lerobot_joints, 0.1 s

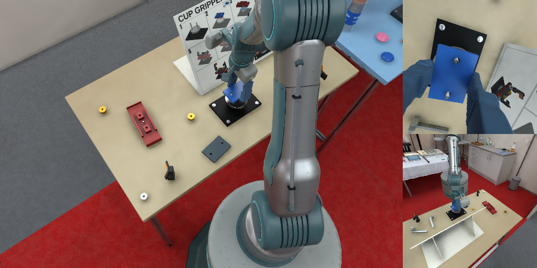R joints 14 30 117 7 27 55, 518 -112 100, 11 3 -99, 96 25 11, 55. Torso joints 235. Base. Camera -38 216 991, 42 -16 -89, -36 -93 0
{"j1.pos": 14.4, "j2.pos": 30.2, "j3.pos": 117.2, "j4.pos": 6.7, "j5.pos": 26.9, "j6.pos": 55.0, "grip.pos": 61, "t1.pos": 235.0, "forward.pos": 0.0, "left.pos": 0.0, "turn_left.pos": 0.0}

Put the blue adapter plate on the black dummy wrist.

{"j1.pos": 14.4, "j2.pos": 30.2, "j3.pos": 117.6, "j4.pos": 6.5, "j5.pos": 26.4, "j6.pos": 55.1, "grip.pos": 50, "t1.pos": 234.9, "forward.pos": 0.2, "left.pos": 0.0, "turn_left.pos": 0.0}
